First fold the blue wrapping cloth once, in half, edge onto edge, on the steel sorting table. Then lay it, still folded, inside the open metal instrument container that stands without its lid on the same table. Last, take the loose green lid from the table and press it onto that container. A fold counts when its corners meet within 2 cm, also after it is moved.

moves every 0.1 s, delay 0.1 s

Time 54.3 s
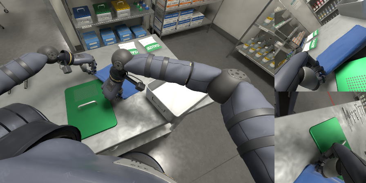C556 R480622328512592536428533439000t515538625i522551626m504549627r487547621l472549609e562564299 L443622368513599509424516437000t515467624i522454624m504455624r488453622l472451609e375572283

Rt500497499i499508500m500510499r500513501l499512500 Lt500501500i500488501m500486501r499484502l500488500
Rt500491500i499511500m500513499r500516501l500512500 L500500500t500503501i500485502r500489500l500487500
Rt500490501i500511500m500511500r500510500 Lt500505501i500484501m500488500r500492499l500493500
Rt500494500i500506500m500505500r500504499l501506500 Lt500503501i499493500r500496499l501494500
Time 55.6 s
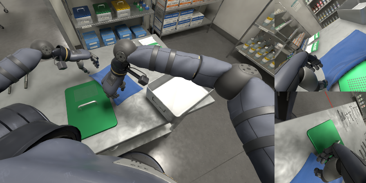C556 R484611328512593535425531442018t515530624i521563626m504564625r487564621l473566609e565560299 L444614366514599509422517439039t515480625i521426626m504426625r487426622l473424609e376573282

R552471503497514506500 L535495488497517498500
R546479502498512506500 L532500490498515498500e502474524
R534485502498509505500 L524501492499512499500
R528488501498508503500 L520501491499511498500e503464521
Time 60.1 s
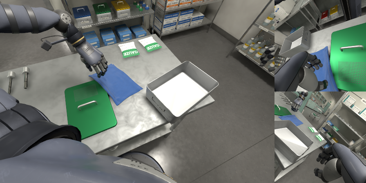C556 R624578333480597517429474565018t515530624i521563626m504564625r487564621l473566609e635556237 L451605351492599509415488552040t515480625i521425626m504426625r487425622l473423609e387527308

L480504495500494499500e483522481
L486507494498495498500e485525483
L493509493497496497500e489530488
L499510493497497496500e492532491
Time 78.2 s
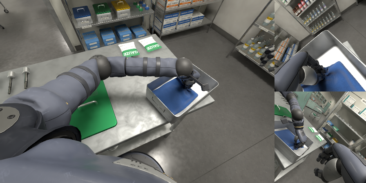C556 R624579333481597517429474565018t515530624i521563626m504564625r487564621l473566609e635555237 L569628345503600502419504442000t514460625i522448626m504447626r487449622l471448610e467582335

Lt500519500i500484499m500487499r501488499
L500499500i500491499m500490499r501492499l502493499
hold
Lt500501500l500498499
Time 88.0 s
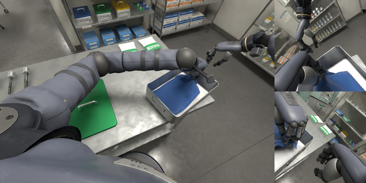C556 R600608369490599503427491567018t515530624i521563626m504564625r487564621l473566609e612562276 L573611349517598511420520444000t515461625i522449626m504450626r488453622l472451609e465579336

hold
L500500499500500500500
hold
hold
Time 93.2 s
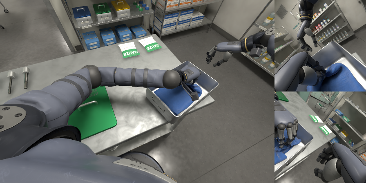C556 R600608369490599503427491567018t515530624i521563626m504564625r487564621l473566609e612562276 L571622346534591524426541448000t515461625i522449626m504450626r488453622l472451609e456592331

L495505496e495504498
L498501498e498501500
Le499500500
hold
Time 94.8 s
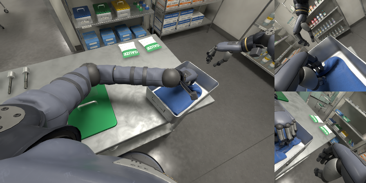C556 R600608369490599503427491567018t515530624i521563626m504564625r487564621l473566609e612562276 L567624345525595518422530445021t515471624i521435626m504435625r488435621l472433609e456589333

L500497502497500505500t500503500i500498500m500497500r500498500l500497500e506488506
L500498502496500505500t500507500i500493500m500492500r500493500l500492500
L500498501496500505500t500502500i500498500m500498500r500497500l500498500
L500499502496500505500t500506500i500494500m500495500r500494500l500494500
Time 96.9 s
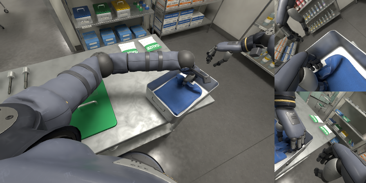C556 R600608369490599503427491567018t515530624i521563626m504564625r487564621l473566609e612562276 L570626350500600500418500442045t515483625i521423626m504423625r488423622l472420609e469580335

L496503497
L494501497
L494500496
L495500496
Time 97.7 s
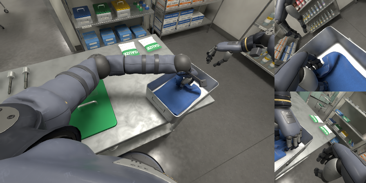C556 R600608369490599503427491567018t515530624i521563626m504564625r487564621l473566609e612562276 L566628348500600500418500442045t515483625i521423626m504423625r488423622l472420609e465581335

hold
L497500497
L494500495
L493500494e493498502
L493500494
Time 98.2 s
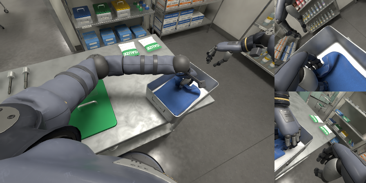C556 R600608369490599503427491567018t515530624i521563626m504564625r487564621l473566609e612562276 L565628346500600500418500442045t515483625i521423626m504423625r488423622l472420609e464582335

L494500495501500499500
L496501496501500498500
L498501498502500496500
L498501499503500495500t500499500i500501500m500501500r500501500l500501500
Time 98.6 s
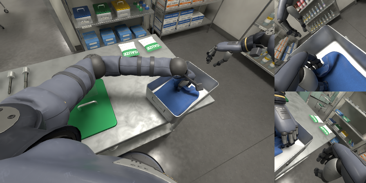C556 R600608369490599503427491567018t515530624i521563626m504564625r487564621l473566609e612562276 L563628345502600501418502442045t515483625i521423626m504423625r488423622l472420609e461582336

L498501499503500496500
L499502499502500498500i500502500r500503500l500503500
R500500500 L499502499t501494499i500504499m500501499r500506500l500507500
Lt501489498i500506498m500503499r500506500
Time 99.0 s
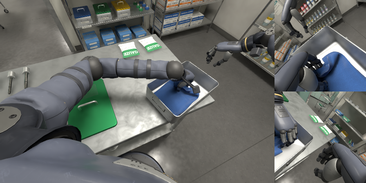C556 R600608369490599503427491567018t515530624i521563626m504564625r487564621l473566609e612562276 L563628344507600505419508442043t515482624i521425626m504424625r488425622l472423609e459584335

L498502499t501486498i500507499
L498501499501500499500m500503500r500502500l500502500
Lt500493499i500504500m500503500r500502500l500502500
Lt500498500m500503500r500504500l500504500
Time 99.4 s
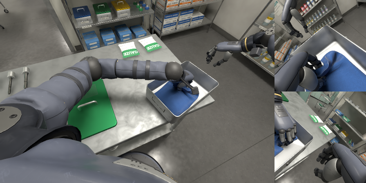C556 R600608369490599503427491567018t515530624i521563626m504564625r487564621l473566609e612562276 L562629344508600505419509442024t516468622i521432625m504428624r488430622l472429609e458584335

Lt500501501m500503500r500504500l500504500
Lt500503501r500504500l500504500
Lt500504501
L500500500i500500501r500502500
Lt500503501m500500501
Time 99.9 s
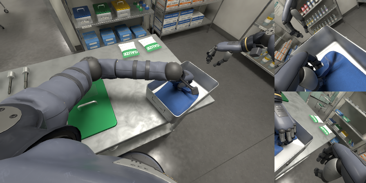C556 R600608369490599503427491567018t515530624i521563626m504564625r487564621l473566609e612562276 L562629344508600505419509442023t516470623i521434625m504431624r488436622l472434609e457584335

Ll501501500
Lr500501500
Lm500501500l500501500
L498500499499500501500t500504501i500497500m500499500r500497500l500497500
L497500498498500502500t500509501i500493500m500495500r500491500l500491500
L497500498498500502500t500510501i500492500m500494500r500490500l500489500
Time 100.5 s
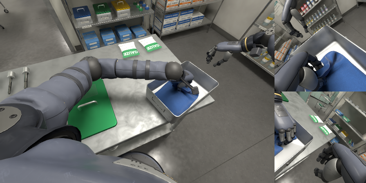C556 R600608369490599503427491567018t515530624i521563626m504564625r487564621l473566609e612562276 L562628344507600505419508442026t515472624i521432625m504431625r488435622l472433609e458584335

L498500498499500502500t500509500m500495500r500491500l500491500
L498499498499500502500t500507500
L498499498498500502500t500505500
L497499498498500502500
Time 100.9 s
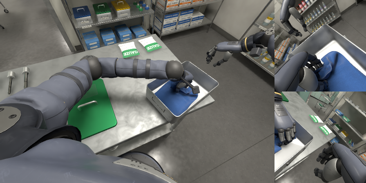C556 R600608369490599503427491567018t515530624i521563626m504564625r487564621l473566609e612562276 L560628343504600502418504442043t515482624i521425625m504425625r488424622l472422610e458583336

L497499499499500502500t500499500
hold
Lt500498500
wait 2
L500500500
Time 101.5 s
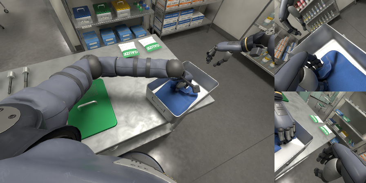C556 R600608369490599503427491567018t515530624i521563626m504564625r487564621l473566609e612562276 L560628342501600501418502442042t515482624i521425625m504425625r488424622l472422610e458583336

L500503500
L500505499
L500506499
L500507500
hold
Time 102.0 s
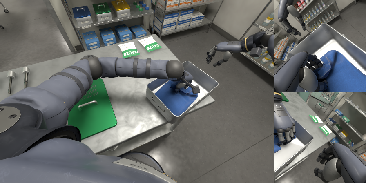C556 R600608369490599503427491567018t515530624i521563626m504564625r487564621l473566609e612562276 L560629342502600501418502442042t514482624i521425625m504425625r488424622l472422610e458583336

L499507500
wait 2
Lt502501500i500498500m500498500r500498500l500498500
L500506501t502502500i500496500
L501506502
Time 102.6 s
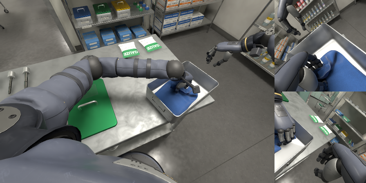C556 R600608369490599503427491567018t515530624i521563626m504564625r487564621l473566609e612562276 L560629343501600501418502442043t514482624i521425625m504424625r488423622l472422610e459583336

L501506502t502505501i501494500m500497500r500497500l500497500
L501506502i501496500m500498500r500498500l500498500
L502506502t502507501i501493500m500495500r500495500l500495500
L502506501t502505500i500499500m500498500r500498500l500498500
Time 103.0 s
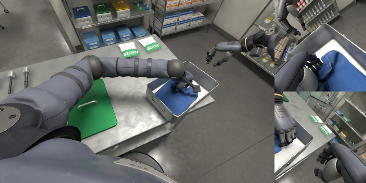C556 R600608369490599503427491567018t515530624i521563626m504564625r487564621l473566609e612562276 L561629343501600501418502442051t515486624i521419625m504421625r488420622l472418610e459583336

L501506501t502509500i499497500m500495500r500495500l501497500
L501506501500500500500t502507500i499500500m500498500r500498500l500498500
L501506502t502510500i500496500m500494500r500494500l501497500
L502506502t502509500m500496500
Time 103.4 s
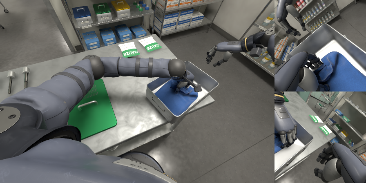C556 R600608369490599503427491567018t515530624i521563626m504564625r487564621l473566609e612562276 L562629344501600500418501442061t515492624i521415625m504416625r487416622l473414610e460583336

Lt502507499r500497500l500497499
Li500499500
Lt501500500m500499500
Lt501498500
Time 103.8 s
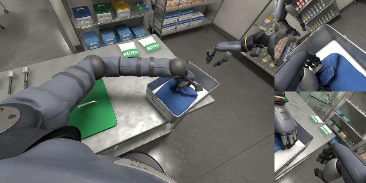C556 R600608369490599503427491567018t515530624i521563626m504564625r487564621l473566609e612562276 L563629344501600500418501442073t516500624i521412625m504413625r487412622l473411609e461583336

Lt501498501i500502500m500501500r500501500l500502501
L496500501t500488501i500510500m500510500r500510500l500512501
L493494501t499485501i500512500m500512500r500512500
L492489501501499499500i500505500m500505500r500505500
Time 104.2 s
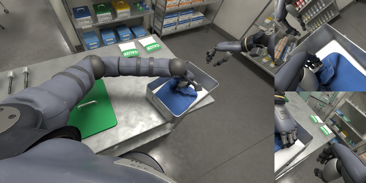C556 R600608369490599503427491567018t515530624i521563626m504564625r487564621l473566609e612562276 L561629344501600500418501442060t516494625i521419625m504419625r487418622l473419610e461583336

L494488499t499501500i500501500r500505500l500502499
L496491497t500498500i500504500m500502500r500507500l500505499
L497495497t500496500i500503500r500502500l500499500
L497498498l500498500
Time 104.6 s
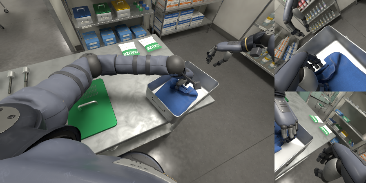C556 R600608369490599503427491567018t515530624i521563626m504564625r487564621l473566609e612562276 L559624344502600501419502442049t515487625i521424625m504423625r487426622l473425609e458581337

L497499498t500498500
L497500498t500498500
L497501498
L498503498
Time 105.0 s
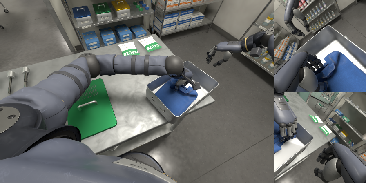C556 R600608369490599503427491567018t515530624i521563626m504564625r487564621l473566609e612562276 L558624343501600501419502442043t515483625i521425625m504425625r487424622l473422609e457581337

L498506498
L499507499
L499508499
L499507500
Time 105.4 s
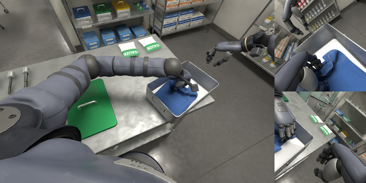C556 R600608369490599503427491567018t515530624i521563626m504564625r487564621l473566609e612562276 L557627343502600501419502442043t515482625i521425625m504425625r487424622l473422609e456582336

L500506500
L500504500
hold
hold
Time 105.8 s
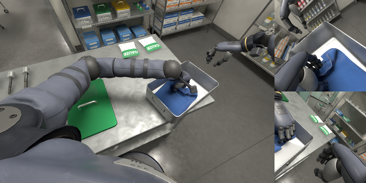C556 R600608369490599503427491567018t515530624i521563626m504564625r487564621l473566609e612562276 L557629343501600501419502442043t515482625i521425625m504425625r487424622l473422609e456584336

L500502500
L500503500
L500504500t501499499
hold
L500505500
hold
Li500499500
hold
Lt501499501
Lt501502501i500496500m500497500r500497500l500497500
L501504501500501500500
L502505501t501505500i500494500m500494500r500496500l500496500
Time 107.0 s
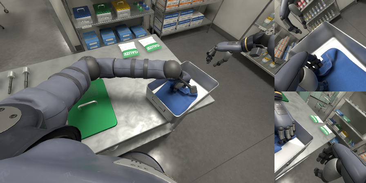C556 R600608369490599503427491567018t515530624i521563626m504564625r487564621l473566609e612562276 L557629343501600501419502442043t515482624i521424625m504424625r487423622l473421609e456584336

L502505502500501500500t501506500i500497500l500497500
L502504502t501507500i500496500m500495500r500495500l500496500
L502505501500501500500t501507500i500498500l500497500
L503505501t501509500i500495500m500496500r500495500l501498500
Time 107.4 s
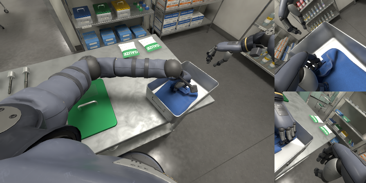C556 R600608369490599503427491567018t515530624i521563626m504564625r487564621l473566609e612562276 L558629343501600501418502443053t515487624i521419625m504418625r487419622l472417609e457584336

L502505501500501499500t501508500l500498500
L502505501500502499500t502510500i500494500m500495500r500496500l500495500
L502506501m500495500r500497500
L502506501500501500500t501509500i500496500m500495500r500495500
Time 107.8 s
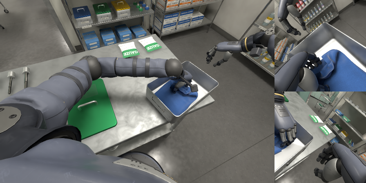C556 R600608369490599503427491567018t515530624i521563626m504564625r487564621l473566609e612562276 L560629344502600501417502444065t515494624i521413625m504414625r487414622l472412609e457583336

L501506501m500496500l500498499
L501506501501501500500t501508500i500495500m500493501r500495500l500496498
L502506501i500495500
L502506501500501500500t501507500i500494500m500492500r500496500l500495498
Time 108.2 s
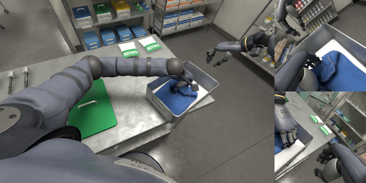C556 R600608369490599503427491567018t515530624i521563626m504564625r487564621l473566609e612562276 L561629344501600501416502446077t515501624i521409625m504409625r487408622l472408608e459583336

L501505501500501499500i500497500m500492500l500497499
L502505501500501499500t501506499i500497500m500492500r500496500l500496499
L502506502t501503499m500498500
L502506501501501500500t501503499i500496500m500499500r500495500l500497499
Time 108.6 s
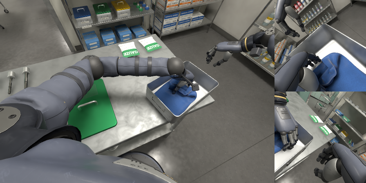C556 R600608369490599503427491567018t515530624i521563626m504564625r487564621l473566609e612562276 L562629345501600500415501447092t515509624i521403625m504400625r487404622l472403606e459583336

L502505501501502500500t501501500
L502505501t501502500i500496500m500495500r500495500l500496498
L502506501t500501500
L502506501500501500500t500499500m501496500
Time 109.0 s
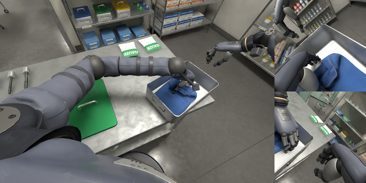C556 R600608369490599503427491567018t515530624i521563626m504564625r487564621l473566609e612562276 L563629345501600501414502448096t516513623i521398625m504399625r487398622l472399604e461583336

Lt500497500m501497500
Lt500495501
Lt500494501
Lt500494501
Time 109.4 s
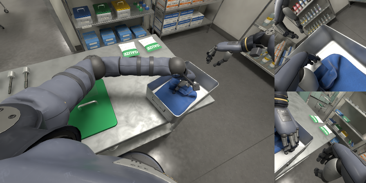C556 R600608369490599503427491567018t515530624i521563626m504564625r487564621l473566609e613562276 L564630346502600501414502449096t516514622i521397625m504396625r487397622l472398604e461583336

L500502501t500493501
L500494501t500493502m500500501
L500484501
L499476500500500499500t500499501m500502500
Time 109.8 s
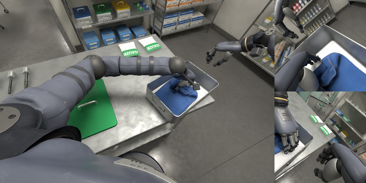C556 R600608369490599503427491567018t515530624i521563626m504564625r487564621l473566609e612562276 L563629345501600501414501449096t515507623i521397625m504395625r487397622l472398604e461582336

L497475498t500501501i500502501m500504500r500502500l500501501
L494477497499498502500
L492480496498496504500t500498500i500504500m500504500r500504500l500503502
L491482494497494505500i500501500m500504500r500504500l500502501
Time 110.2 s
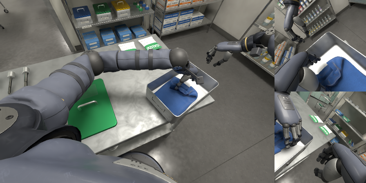C556 R600608369490599503427491567018t515530624i521563626m504564625r487564621l473566609e612562276 L562619345501600500415501448093t515507625i521399626m504398626r487398622l472399604e460578338

L489483494496494506500t500497500i500499499m500504500r500504500l500503501
L488485493496494506500t500497500m500504500r500504500l500502501
L487486493497494506500t500496500i500502498m500504500r500504500l500503501e501487504
L487486493497494506500i500503498m500504500r500504500
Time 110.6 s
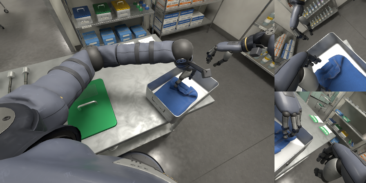C556 R600608369490599503427491567018t515530624i521563626m504564625r487564621l473566609e612562276 L557612342493600495420491441084t515503625i521405627m504403626r487403622l473405607e461574339

L487486494496494506500t500497500i500492498m500505500r500504500l500503501
L488487494496494506500t500497500m500505500r500504500
L490489495497495505500t500497500l500502501
L494494497t500499500i500503501m499500500r500501500l500500501
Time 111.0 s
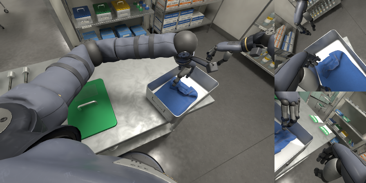C556 R600608369490599503427491567018t515530624i521563626m504564625r487564621l473566609e612562276 L551606339485598489427482435080t515498625i521398625m504409626r487408622l473407608e461569340

L498498499t500501500i500502501m499500500l500501500
Lt500499500i500508500r500501500
Li500508500
Li500508499
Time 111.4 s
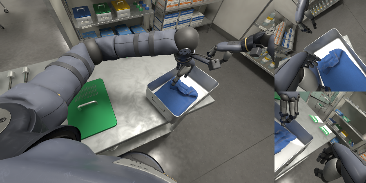C556 R600608369490599503427491567018t515530624i521563626m504564625r487564621l473566609e612562276 L550604339483598488428479433077t515498625i521402626m504410626r487410622l473411609e462568340

Lt500497500i500496500m500502500
Lt499500500i500497500r500501500l499499500
L502501502501501500500t500492500i500509500m500510500r500509500l499507500
L505501504503503499500t500490500i500509500m500512500r500511500l499509500
L507502506504505499500t500490499i500508499m500512499r500511500l500508499
